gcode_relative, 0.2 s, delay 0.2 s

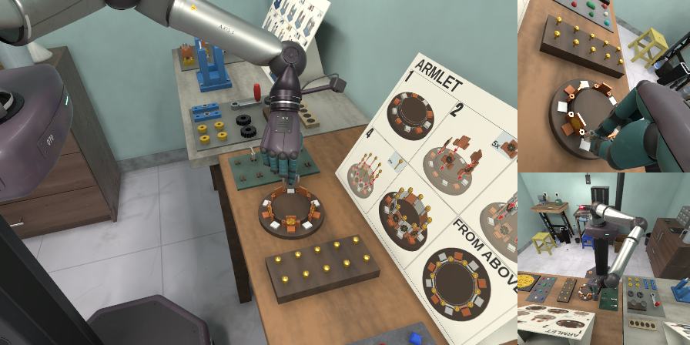R 524 33 50, -1 -5 -100, -41 -91 5, 0, tips 14 37 125, 17 51 125, 6 45 63, -10 42 56, -22 42 51. Base. Camera 357 -486 525, 15 75 -64, 97 -24 -7

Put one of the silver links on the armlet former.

G91 G1 X-0.4 Y-0.8 Z-3.3 A0.4 B-0.2 C-0.5 S0.0
